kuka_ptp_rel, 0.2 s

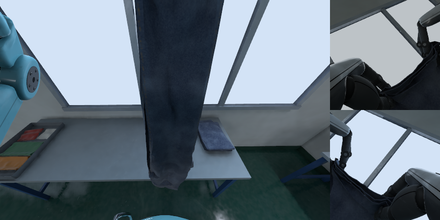R joints 112 39 -45 117 64 -84 57, 392 -91 1027, 63 37 -69, 64 26 72, 0, tips 13 37 126, 21 50 125, 5 52 126. L joints 102 17 -32 115 48 -101 51, 391 43 1027, 63 -36 -69, -64 26 -72, 0, tips 14 -39 124, 23 -52 126, 3 -48 124. Torso joints 690. Base. Head 0 40. Camera 96 0 957, 77 0 -64, 0 -100 0

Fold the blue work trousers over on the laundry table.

R: PTP_REL {A1 1.60, A2 0.82, A3 0.48, A4 2.56, A5 1.80, A6 -1.71, A7 2.40}
L: PTP_REL {A1 2.95, A2 2.20, A3 -2.29, A4 2.27, A5 3.34, A6 -0.06, A7 4.45}
SET_torso({t1 1.0})
